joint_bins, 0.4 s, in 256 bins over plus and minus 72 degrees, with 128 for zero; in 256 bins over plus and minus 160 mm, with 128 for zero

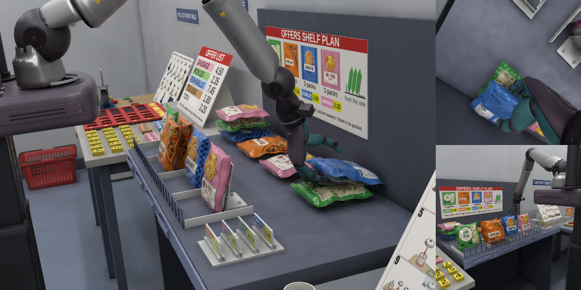R joints 18 64 3 84 16 12 147, 655 -152 89, 85 0 -53, -53 0 -85, 61, tips 15 9 124, 21 85 125, 4 85 125, -12 85 122, -27 87 109. Torso joints 888. Base. Camera 71 -1219 527, 27 92 -30, 95 -31 -8

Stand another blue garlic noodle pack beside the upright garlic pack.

128 128 128 128 128 128 128 125 128 134 128 129 122 128 127 122 128 128 121 128 127 121 128 128 128 128 128
